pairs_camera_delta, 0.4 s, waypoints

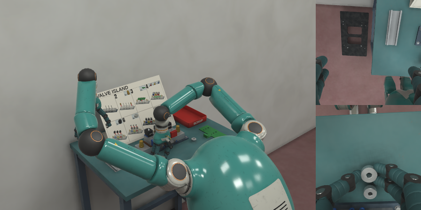R 22 249 1714, 3 90 44, -79 29 -54, 16, tips 0 -18 145, 12 16 146, -12 14 146. L -270 102 1514, 3 90 44, 79 -29 54, 126, tips 0 75 145, 12 -74 147, -12 -74 147. Base. Camera 1007, -3 -90 -44

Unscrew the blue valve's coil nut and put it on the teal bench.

R: position x=+1 y=+16 z=+7 rotation rx=-0.2 ry=-0.2 rz=+0.0 grip=-15 thumb thumb_x=+0 thumb_y=+14 thumb_z=-6 index index_x=+0 index_y=-11 index_z=-4 middle middle_x=+0 middle_y=-11 middle_z=-4 | L: position x=+0 y=+0 z=+1 rotation rx=+0.1 ry=-0.1 rz=+0.0 | base forward=-1 left=+0 turn_left=+0.0
